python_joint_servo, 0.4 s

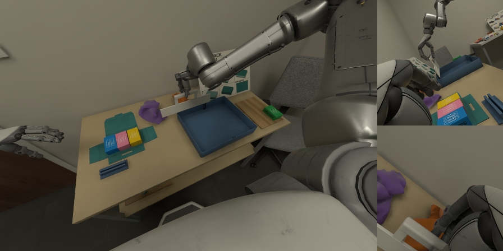R joints 109 68 -120 128 48 -49 96, 621 -196 201, 0 -2 -100, 100 10 0, 11, tips 16 36 134, 25 63 135, 6 63 135, -11 63 131. L joints 32 71 -21 80 141 -89 -72, 547 401 152, -12 -50 -85, -10 86 -50, 104, tips 9 10 133, 25 -112 135, 6 -112 136, -11 -113 131. Torso joints 676. Base. Camera 127 -26 589, 59 -23 -78, -36 -93 0
right.servo_j([1.895, 1.188, -2.099, 2.237, 0.838, -0.859, 1.675])
right.gripper.move(0.011)
right.move_thumb(0.016, 0.036, 0.134)
right.move_index(0.025, 0.063, 0.135)
right.move_middle(0.006, 0.063, 0.135)
right.move_ring(-0.011, 0.063, 0.131)
left.servo_j([0.560, 1.233, -0.373, 1.397, 2.463, -1.548, -1.259])
left.gripper.move(0.104)
left.move_thumb(0.009, 0.010, 0.133)
left.move_index(0.025, -0.112, 0.135)
left.move_middle(0.006, -0.112, 0.136)
left.move_ring(-0.011, -0.113, 0.131)
torso.move(0.676)
base.move(0.000, 0.000, 0.000)

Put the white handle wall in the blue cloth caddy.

right.servo_j([1.894, 1.334, -2.166, 2.154, 0.882, -0.720, 1.458])
right.gripper.move(0.000)
right.move_thumb(0.016, 0.051, 0.129)
right.move_index(0.024, 0.054, 0.132)
right.move_middle(0.007, 0.059, 0.133)
right.move_ring(-0.011, 0.062, 0.131)
left.servo_j([0.562, 1.235, -0.372, 1.398, 2.464, -1.549, -1.255])
left.move_middle(0.006, -0.112, 0.135)
torso.move(0.674)
